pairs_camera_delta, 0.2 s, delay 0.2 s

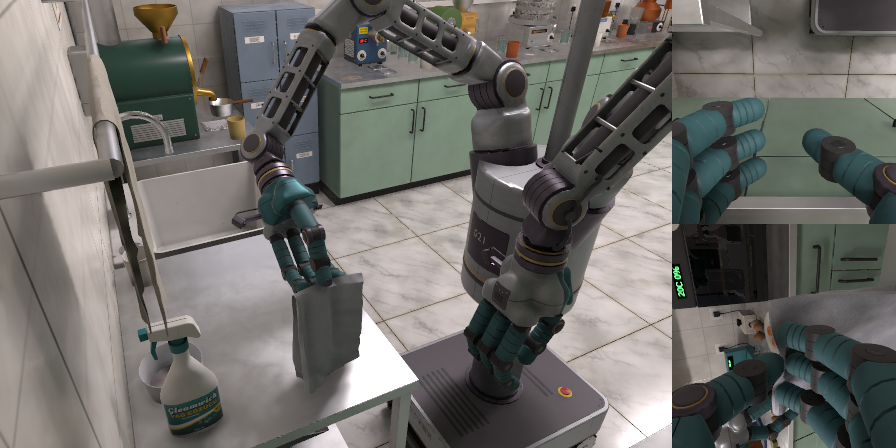R -29 104 935, 40 78 -47, -18 57 80, 0, tips 0 -15 232, 37 5 232, 0 14 236, -37 2 232. L 342 260 927, 1 86 52, 91 -22 36, 39, tips 0 35 232, 37 -33 235, 0 -33 235, -37 -32 234. Camera 1695, 0 -86 -52

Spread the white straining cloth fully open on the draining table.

R: position x=+35 y=+39 z=-65 rotation rx=-0.2 ry=+0.4 rz=+0.6 grip=-1 thumb thumb_x=+0 thumb_y=+10 thumb_z=-4 index index_x=+0 index_y=+0 index_z=+0 middle middle_x=+0 middle_y=-12 middle_z=-4 ring ring_x=+0 ring_y=+0 ring_z=+0 | L: position x=+0 y=+0 z=+0 rotation rx=+0.1 ry=+0.0 rz=+0.0 grip=+1 thumb thumb_x=+0 thumb_y=+0 thumb_z=-1 index index_x=+0 index_y=+0 index_z=+0 middle middle_x=+0 middle_y=+0 middle_z=+0 ring ring_x=+0 ring_y=-1 ring_z=+0
